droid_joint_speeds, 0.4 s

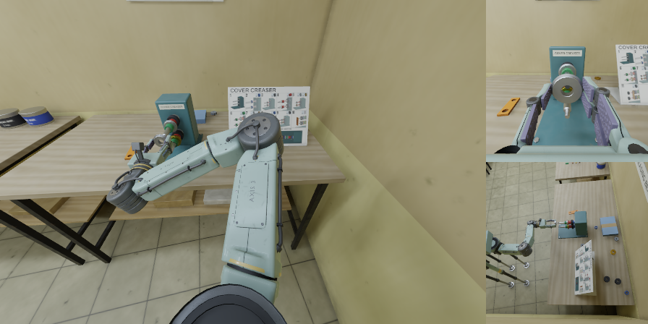R joints 27 110 -103 126 14 -101 -67, 795 182 171, 99 -13 0, -13 -99 0, 52. Torso joints 615. Base. Head -12 40. Camera 240 -17 504, 75 -15 -64, -20 -98 0

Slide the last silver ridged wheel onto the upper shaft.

[0.02, -0.04, 0.00, -0.06, -0.04, 0.06, -0.04, 0.65, 0.001, 0.000, 0.000, 0.000, 0.00, 0.00]
